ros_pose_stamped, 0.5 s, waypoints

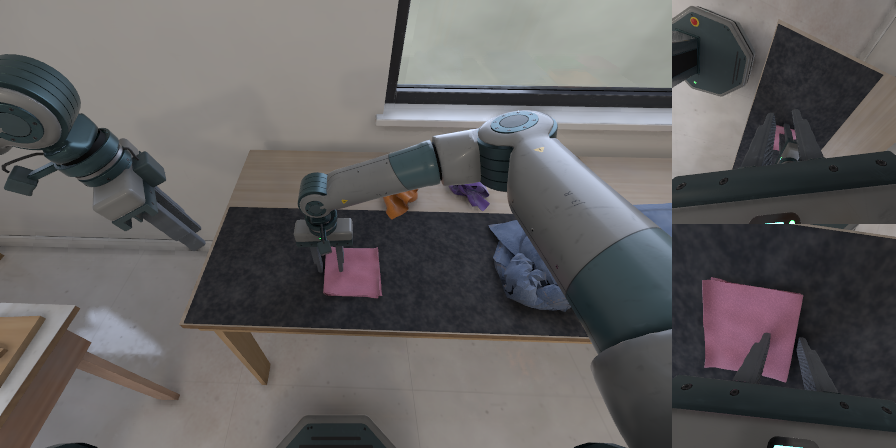R 538 16 23, 0 -9 -100, 3 100 -9, 44. L 439 251 279, 12 -23 -97, 88 48 0, 28. Base. Head 0 49. Camera 134 2 660, 66 0 -75, 0 -100 0
right_pose: {position: {x: 0.5381, y: 0.0156, z: 0.0228}, orientation: {x: -0.014, y: -0.999, z: 0.045, w: 0.002}}
right_gripper: {position: 0.0436}
left_pose: {position: {x: 0.4394, y: 0.2514, z: 0.2785}, orientation: {x: 0.507, y: 0.852, z: -0.068, w: 0.113}}
left_gripper: {position: 0.0276}
base: {forward: 0.0000, left: 0.0000, turn_left: 0.000}
head: {pan: 0.000, tilt: 0.851}

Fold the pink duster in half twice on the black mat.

right_pose: {position: {x: 0.5381, y: 0.0134, z: 0.0160}, orientation: {x: -0.014, y: -0.999, z: 0.046, w: 0.001}}
right_gripper: {position: 0.0345}
left_pose: {position: {x: 0.4393, y: 0.2515, z: 0.2786}, orientation: {x: 0.507, y: 0.851, z: -0.068, w: 0.113}}
base: {forward: 0.0001, left: 0.0003, turn_left: 0.000}
